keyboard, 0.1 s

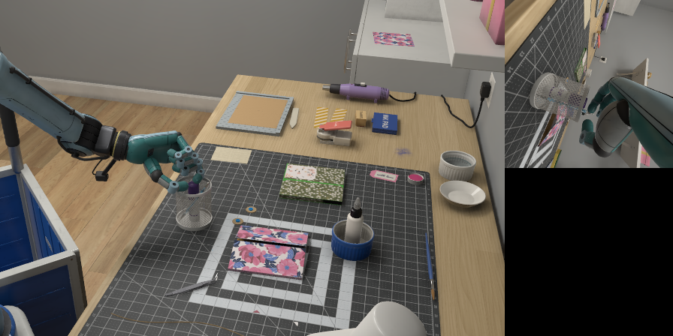R -107 696 1092, 71 36 -60, 65 -4 76, 7, tips 20 38 128, 21 74 130, 7 52 86, -12 49 74, -25 45 67. Camera 814, 1 51 86, 100 -3 0

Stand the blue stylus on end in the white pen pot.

> a5 r8 w4 index -1 1 0 ring 0 0 1 little 1 0 1
